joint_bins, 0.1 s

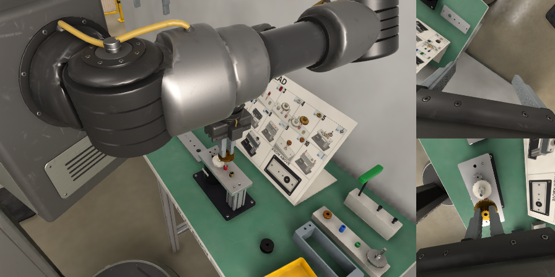R joints 92 30 -117 127 -68 -14 -58, 388 -213 1004, 0 0 -100, 88 -47 0, 14. L joints 118 18 -110 81 -84 27 150, 583 188 1256, 0 0 -100, 0 100 0, 110. Torso joints 895. Base. Camera -92 -473 1554, 61 41 -68, 55 -83 0

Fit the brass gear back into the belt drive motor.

127 128 128 128 128 127 128 0 128 128 128 128 128 128 128 255 128 128 128 128
